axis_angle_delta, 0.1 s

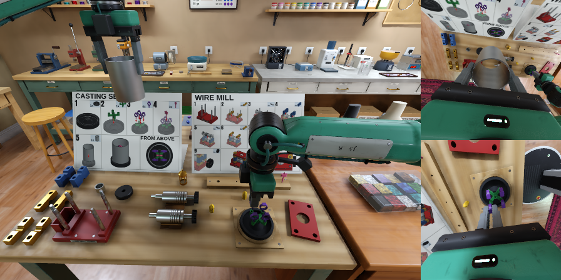R 479 -76 957, -1 0 -100, -100 -7 1, 8. L 615 272 1255, 1 0 -100, 0 -100 0, 76. Base. Camera 144 9 1366, 83 8 -55, 9 -100 0

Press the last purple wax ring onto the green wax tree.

right position: 0.0 0.0 -0.3; gripper: 0.0
left position: 0.0 0.0 0.1; gripper: 6.5
base: 0.0 0.0 0.0
